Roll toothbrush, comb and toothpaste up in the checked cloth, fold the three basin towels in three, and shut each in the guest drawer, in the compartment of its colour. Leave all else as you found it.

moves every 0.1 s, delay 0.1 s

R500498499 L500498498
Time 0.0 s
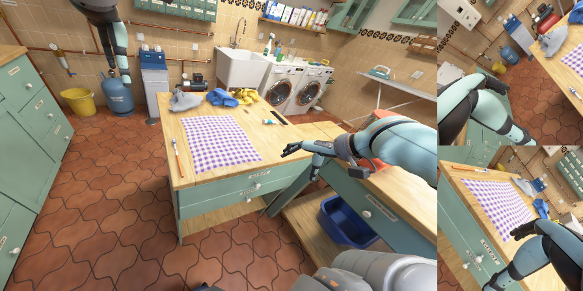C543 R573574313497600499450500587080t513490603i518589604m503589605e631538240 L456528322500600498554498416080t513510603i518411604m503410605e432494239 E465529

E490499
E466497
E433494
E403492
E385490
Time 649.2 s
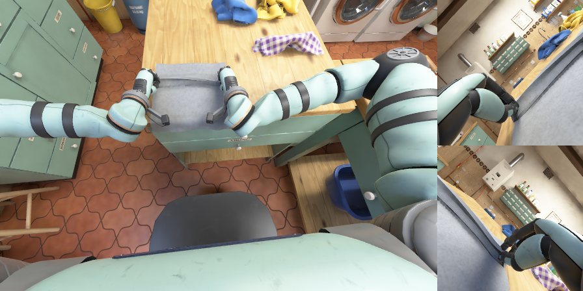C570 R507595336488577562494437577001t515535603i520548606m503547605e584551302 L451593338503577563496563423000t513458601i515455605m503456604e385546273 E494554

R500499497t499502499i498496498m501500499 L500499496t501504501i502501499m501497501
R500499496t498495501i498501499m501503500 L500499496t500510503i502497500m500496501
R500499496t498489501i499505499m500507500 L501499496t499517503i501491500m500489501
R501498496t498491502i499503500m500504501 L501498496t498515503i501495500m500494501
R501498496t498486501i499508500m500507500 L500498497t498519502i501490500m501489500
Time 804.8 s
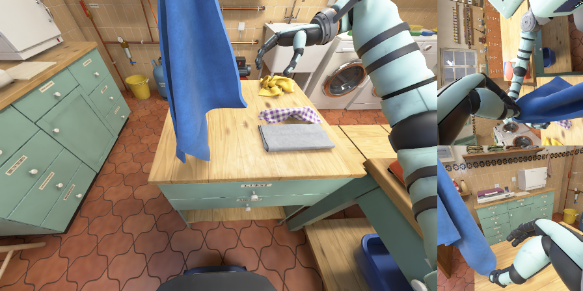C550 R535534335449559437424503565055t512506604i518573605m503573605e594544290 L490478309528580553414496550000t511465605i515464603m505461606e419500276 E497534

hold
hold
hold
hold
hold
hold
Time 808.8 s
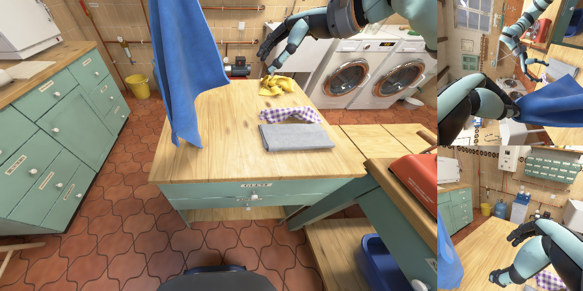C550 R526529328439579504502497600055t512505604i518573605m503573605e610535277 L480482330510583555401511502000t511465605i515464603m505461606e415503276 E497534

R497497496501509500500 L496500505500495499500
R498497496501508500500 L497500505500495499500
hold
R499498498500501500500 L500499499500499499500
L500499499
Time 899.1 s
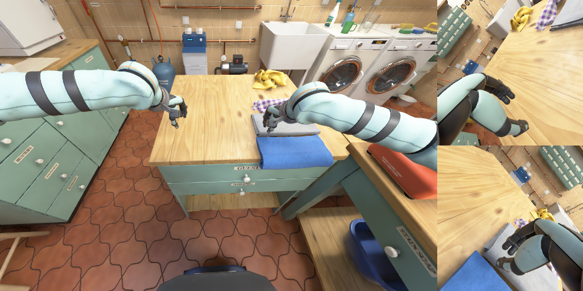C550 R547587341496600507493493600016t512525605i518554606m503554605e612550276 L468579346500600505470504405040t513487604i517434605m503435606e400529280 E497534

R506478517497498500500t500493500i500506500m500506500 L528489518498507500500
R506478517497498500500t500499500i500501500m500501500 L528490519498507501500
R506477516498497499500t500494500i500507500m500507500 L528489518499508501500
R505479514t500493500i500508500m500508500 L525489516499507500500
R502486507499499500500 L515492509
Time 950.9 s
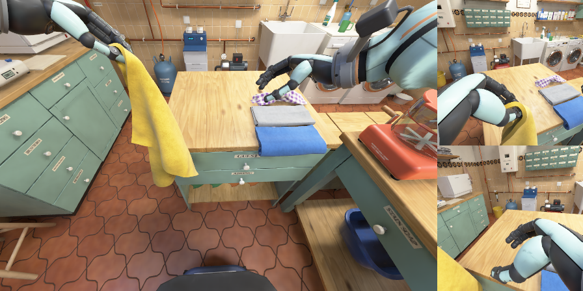C550 R526538316422562498500504600045t513511604i518568605m503569605e622526258 L459525316570571501503498400000t514468604i518454604m503458605e376523252 E497534

hold
hold
hold
hold
hold
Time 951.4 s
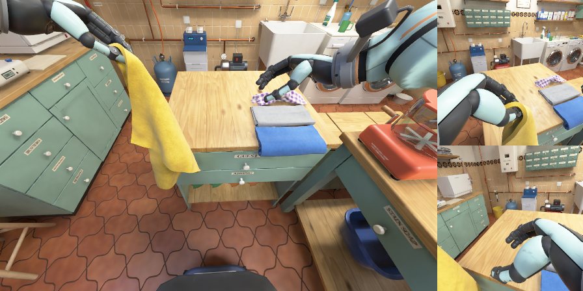C550 R526538316422562498500504600045t513511604i518568605m503569605e622526258 L459525316570571501503498400000t514468604i518454604m503458605e376523252 E497534

hold
hold
hold
hold
hold
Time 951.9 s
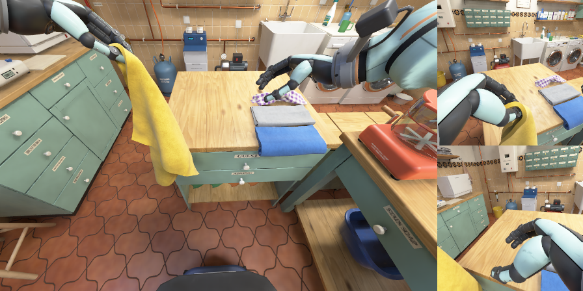C550 R526538316422562498500504600045t513511604i518568605m503569605e622526258 L459525316570571501503498400000t514468604i518454604m503458605e376523252 E497534

hold
hold
hold
hold
hold
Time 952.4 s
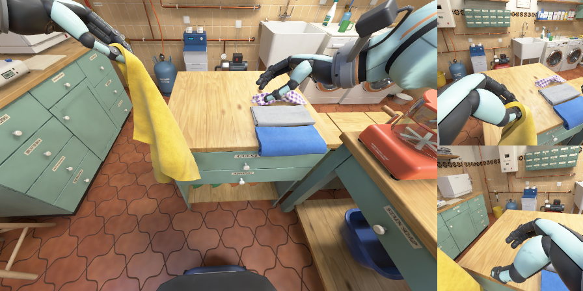C550 R526538316422562498500504600045t513511604i518568605m503569605e622526258 L459525316570571501503498400000t514468604i518454604m503458605e376523252 E497534

hold
hold
hold
hold
hold
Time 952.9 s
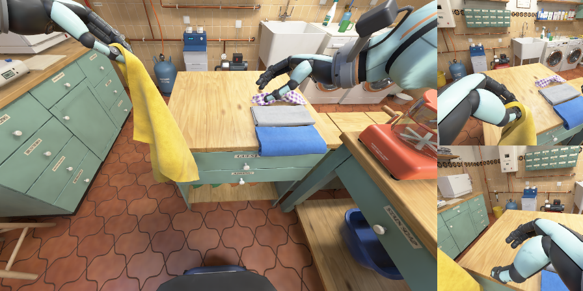C550 R526538316422562498500504600045t513511604i518568605m503569605e622526258 L459525316570571501503498400000t514468604i518454604m503458605e376523252 E497534

hold
hold
hold
hold
hold
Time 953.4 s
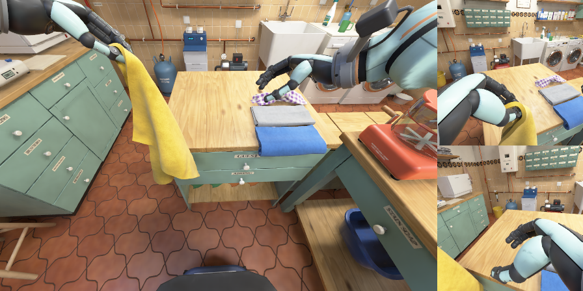C550 R526538316422562498500504600045t513511604i518568605m503569605e622526258 L459525316570571501503498400000t514468604i518454604m503458605e376523252 E497534

hold
hold
hold
hold
hold
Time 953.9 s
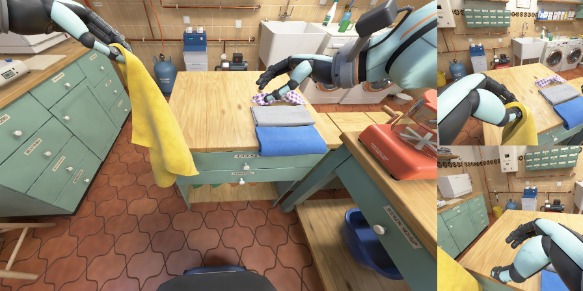C550 R526538316422562498500504600045t513511604i518568605m503569605e622526258 L459525316570571501503498400000t514468604i518454604m503458605e376523252 E497534

L502497499498499506500
L503496499496499511500
L504496500496498512500
L504497500496498512500
L504497499495498512500
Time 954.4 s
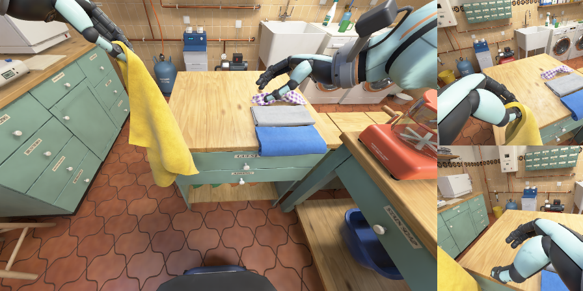C550 R526538316422562498500504600045t513511604i518568605m503569605e622526258 L460524316558581498506494400000t513468604i518454604m503458605e380520256 E497534

L504497500495498513500
L504497500496498513500
L504497499496497512500
L504496499495497512500
L504496500495498512500
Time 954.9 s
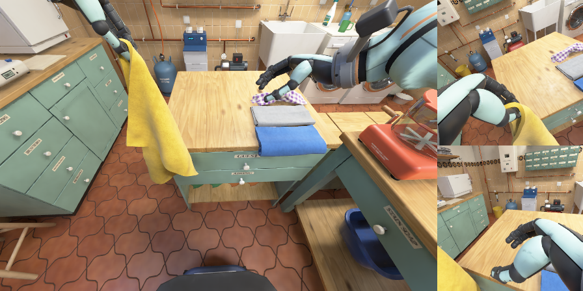C550 R526538316422562498500504600045t513511604i518568605m503569605e622526258 L461523316538592492513487402000t513468604i518454604m503458605e389512264 E497534

L504497500495498512500
L504497500496498512500
L504497500496498513500
L504497500495498513500
L504497500495498512500
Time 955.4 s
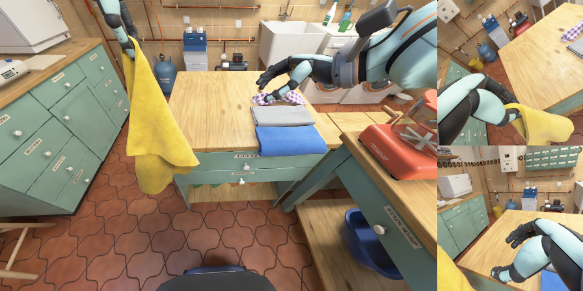C550 R526538316422562498500504600045t513511604i518568605m503569605e622526258 L463521317515598484520482404000t513468604i518454604m503458605e400504268 E497534

L504498500496498512500
L503498500496498512500
L503497500496498512500
L503498500496498512500
L504498500496498512500
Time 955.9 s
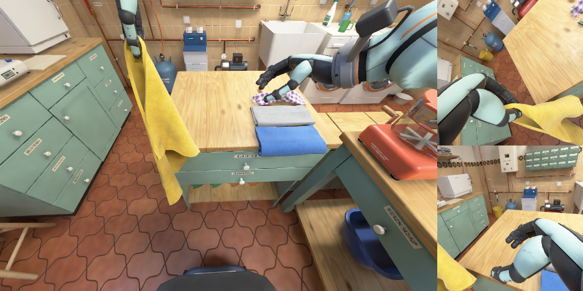C550 R526538316422562498500504600045t513511604i518568605m503569605e622526258 L464520317493597476528479406000t513468604i518454604m503458605e412495270 E497534

L504498500495498512500
L503498499496498511500
L502498499498498507500
hold
hold
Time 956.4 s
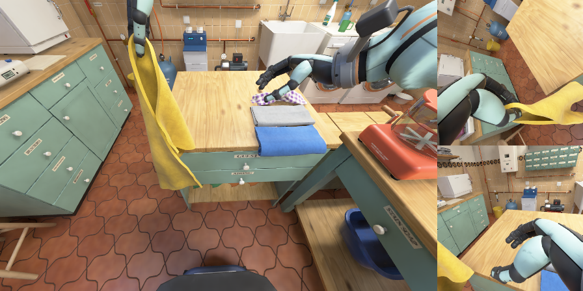C550 R526538316421562498500504600045t513511604i518568605m503569605e621526258 L466519317477592469536479409000t513468604i518454604m503458605e424490269 E497534

hold
hold
hold
L498499498
hold
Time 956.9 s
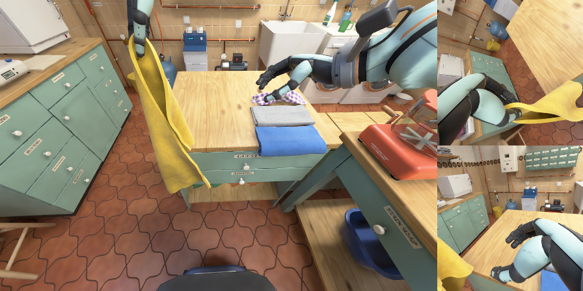C550 R526538316422562498500504600045t513511604i518568605m503569605e622526258 L466519317477592469536479409000t513468604i518454604m503458606e424490269 E497534

L498499499
hold
hold
hold
hold
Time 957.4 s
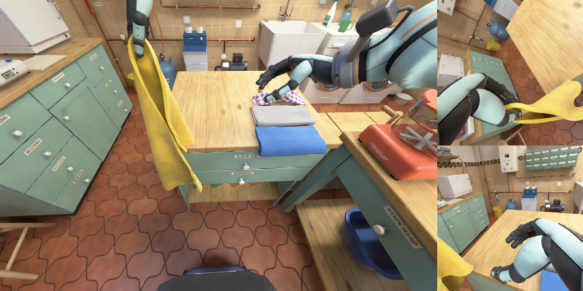C550 R526538316422562498500504600045t513511604i518568605m503569605e622526258 L465519317477592469536479409000t513468604i518454604m503458606e424490269 E497534

hold
hold
hold
hold
hold
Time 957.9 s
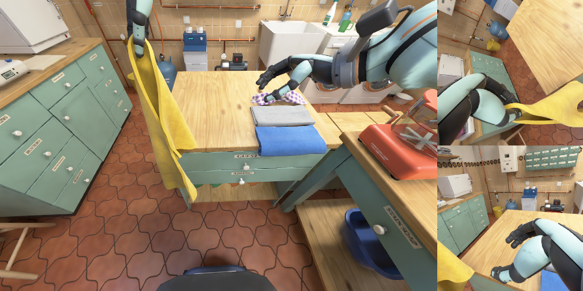C550 R526538316422562498500504600045t513511604i518568605m503569605e622526258 L465519317477592469536479409000t513468604i518454604m503458606e424490269 E497534

hold
hold
hold
hold
hold
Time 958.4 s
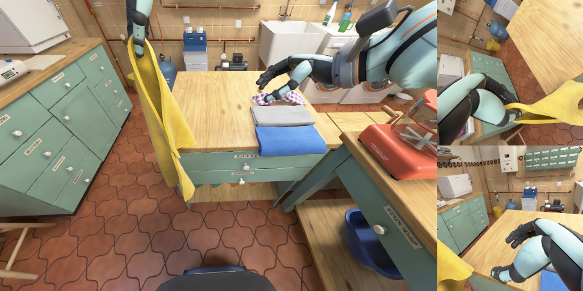C550 R526538316422562498500504600045t513511604i518568605m503569605e622526258 L465519317477592469536479409000t513468604i518454604m503458606e424490269 E497534

hold
hold
hold
hold
hold
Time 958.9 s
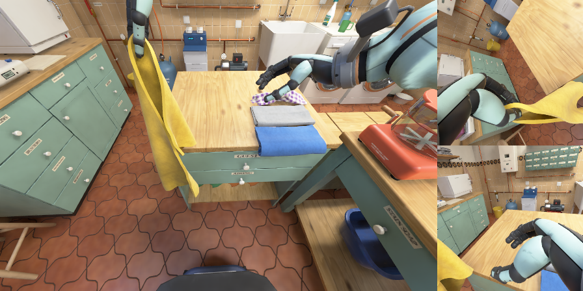C550 R526538316422562498500504600045t513511604i518568605m503569605e622526258 L465519317477592469536479409000t513468604i518454604m503458606e424490269 E497534

hold
hold
hold
hold
hold
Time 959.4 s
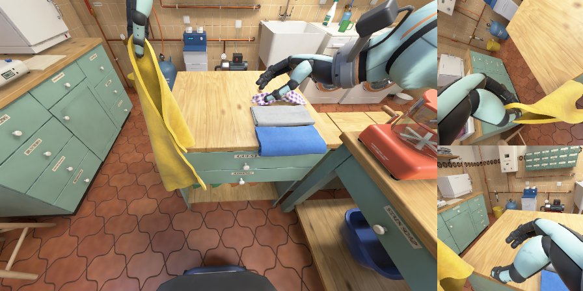C550 R526538316422562498500504600045t513511604i518568605m503569605e622526258 L465519317477592469536479409000t513468604i518454604m503458606e424490269 E497534

hold
hold
hold
hold
hold
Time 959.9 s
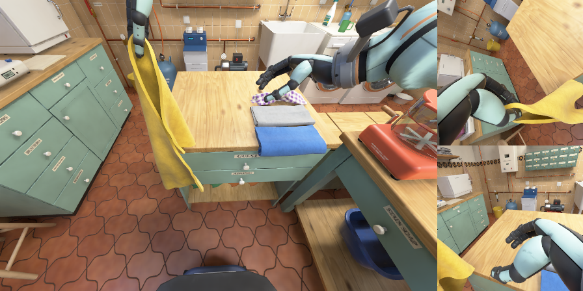C550 R526538316422562498500504600045t513511604i518568605m503569605e622526258 L465519317477592469536479409000t513468604i518454604m503458606e424490269 E497534

hold
hold
hold
hold
hold
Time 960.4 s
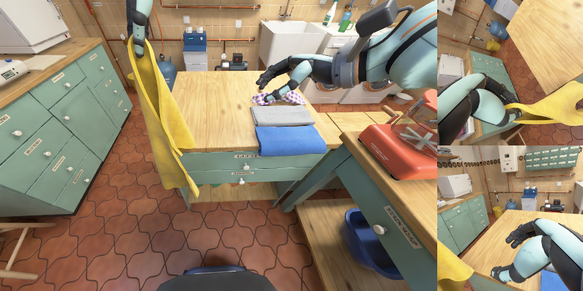C550 R526538316422562498500504600045t513511604i518568605m503569605e622526258 L465519317477592469536479409000t513468604i518454604m503458606e424490269 E497534

hold
hold
hold
hold
hold
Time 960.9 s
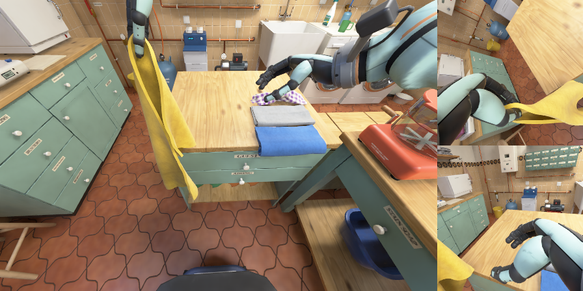C550 R526538316422562498500504600045t513511604i518568605m503569605e622526258 L465519317477592469536479409000t513468604i518454604m503458606e424490269 E497534

hold
hold
hold
hold
hold
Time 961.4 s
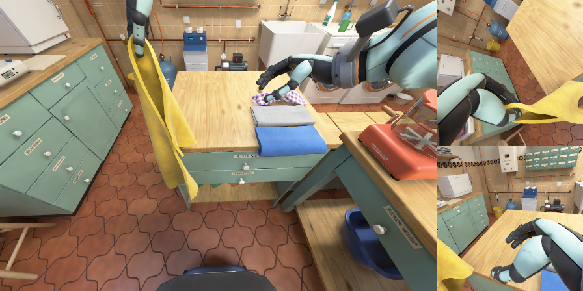C550 R526538316422562498500504600045t513511604i518568605m503569605e622526258 L465519317477592469536479409000t513468604i518454604m503458606e424490269 E497534

hold
hold
hold
hold
hold
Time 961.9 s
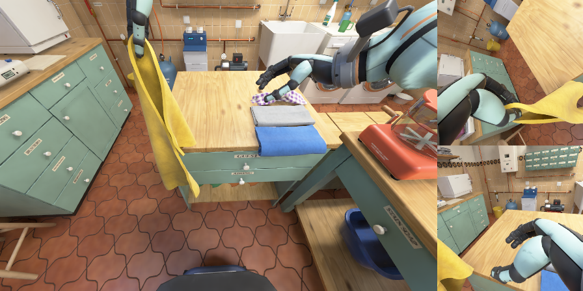C550 R526538316422562498500504600045t513511604i518568605m503569605e622526258 L465519317477592469536479409000t513468604i518454604m503458606e424490269 E497534

hold
hold
hold
hold
hold
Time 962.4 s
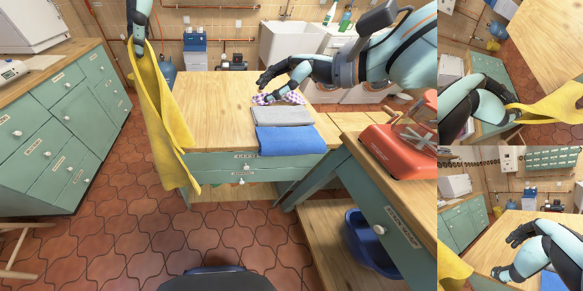C550 R526538316422562498500504600045t513511604i518568605m503569605e622526258 L465519317477592469536479409000t513468604i518454604m503458606e424490269 E497534

hold
hold
hold
hold
hold
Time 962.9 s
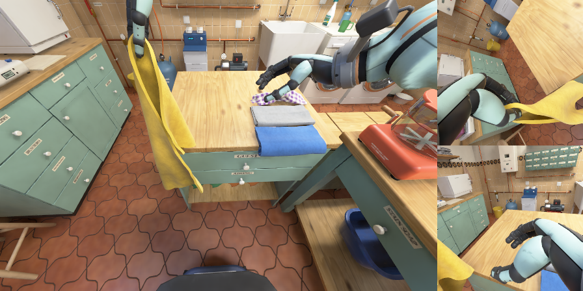C550 R526538316422562498500504600045t513511604i518568605m503569605e622526258 L465519317477592469536479409000t513468604i518454604m503458606e424490269 E497534

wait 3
L499498500 B499500500
L500498502 B497501500
L501498503 B494502500
L501498504 B492503500
L501498506 B491503500
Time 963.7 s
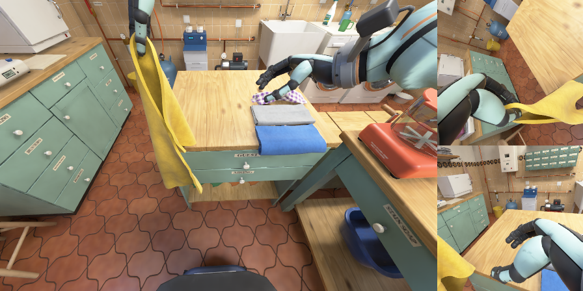C550 R526538316421562497500504600045t513511604i518568605m503569605e622526258 L466519319477592469536479409000t513468604i518454604m503458606e425490270 E497534

L501498509 B490503499
L503499511 B488504499
L504499512 B487505500
L502498511 B486505500
L502499511 B486505499
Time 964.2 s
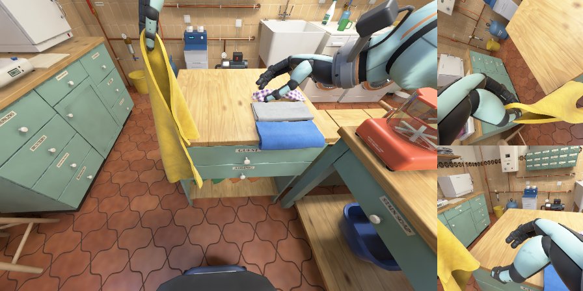C550 R526538316421562498500504600045t513511604i518568605m503569605e622526258 L468519326477592469536478409000t513468604i518454604m503458606e430492274 E497534

L503499512 B486505499
L503499513 B486504499
L503499512 B486504500
L503499511 B487504500
L501499509 B488504499
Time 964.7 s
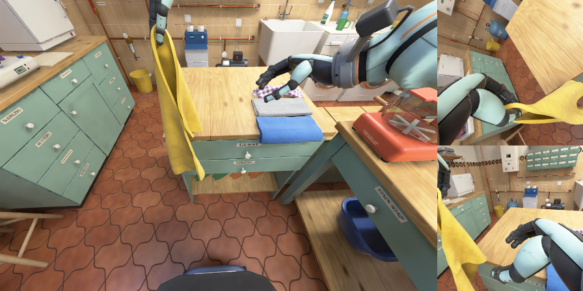C550 R526539316422562498500504600045t513511604i518568605m503569605e622526258 L470519333477592469536478409000t513468604i518454604m503458606e436495278 E497534

L501498508 B490504499
L501498506 B492503500
L501499505 B494502500
L500499503 B496501500
hold
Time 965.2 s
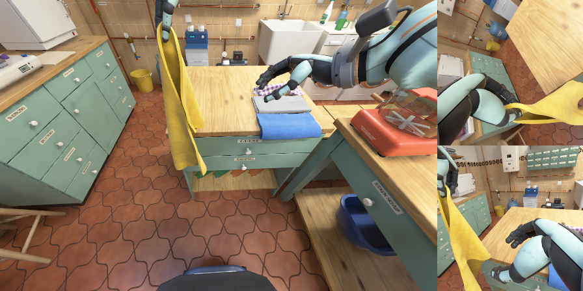C550 R526538316422562498500504600045t513511604i518568605m503569605e622526258 L471519338477592469536479409000t513468604i518454604m503458606e441498280 E497534

L499499499
hold
hold
hold
hold
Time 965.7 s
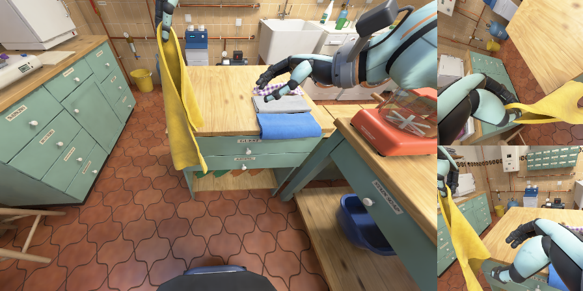C550 R526538316422562498500504600045t513511604i518568605m503569605e622526257 L471519338477592469536479409000t513468604i518454604m503458606e441498279 E497534

hold
hold
hold
hold
hold
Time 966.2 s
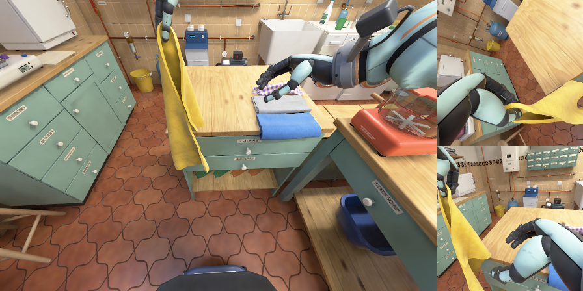C550 R526538316422562498500504600045t513511604i518568605m503569605e622526258 L471519338477592469536479409000t513468604i518454604m503458606e441498279 E497534

hold
hold
hold
hold
hold
